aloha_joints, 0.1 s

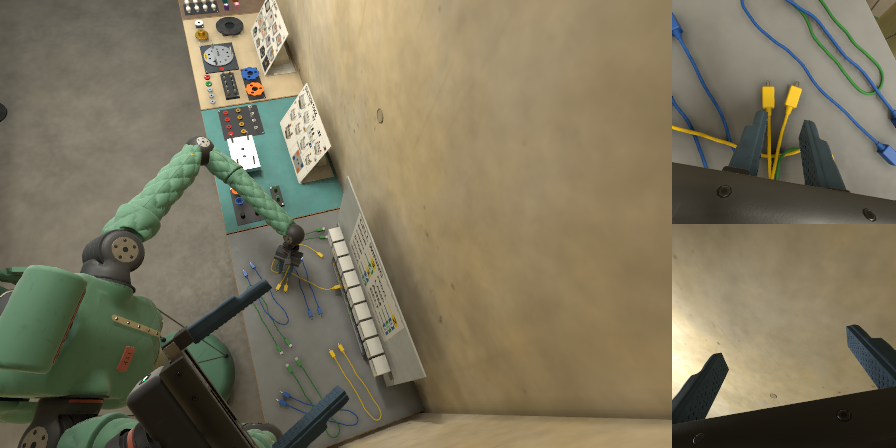R joints 113 1 0 83 42 -102 31, 634 -122 2121, 77 64 0, 59 -72 -36, 110. L joints 42 72 -64 115 98 -68 -78, 570 358 941, -17 -47 -86, -94 34 0, 31. Torso joints 840. Base. Camera 636 -172 2463, 9 45 -89, 100 -1 10
[0.727, 1.263, -1.123, 2.002, 1.719, -1.179, -1.360, 0.28, 1.969, 0.024, 0.007, 1.442, 0.729, -1.776, 0.534, 1.00, 0.840, 0.000, 0.000, 0.000]

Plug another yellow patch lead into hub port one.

[0.731, 1.240, -1.165, 1.997, 1.700, -1.205, -1.449, 0.28, 1.967, 0.024, 0.007, 1.444, 0.729, -1.776, 0.534, 1.00, 0.841, 0.000, 0.000, 0.000]
